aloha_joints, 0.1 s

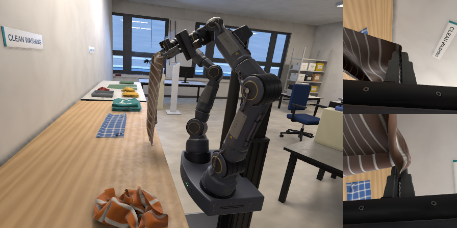R joints 36 -20 5 61 41 97 54, 313 -319 1330, 74 48 -47, 53 0 85, 2. L joints -78 1 -2 70 -47 81 -41, 311 -3 1330, 79 -37 -49, 53 0 85, 2. Torso joints 377. Base. Camera 455 839 1318, -21 -94 -28, -98 19 7
[-1.354, 0.012, -0.036, 1.228, -0.815, 1.412, -0.719, 0.02, 0.635, -0.341, 0.081, 1.061, 0.719, 1.698, 0.942, 0.02, 0.377, 0.000, 0.000, 0.000]

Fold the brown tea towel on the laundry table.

[-1.354, 0.011, -0.036, 1.229, -0.815, 1.412, -0.718, 0.00, 0.635, -0.342, 0.081, 1.062, 0.720, 1.697, 0.941, 0.00, 0.377, 0.000, 0.000, 0.000]
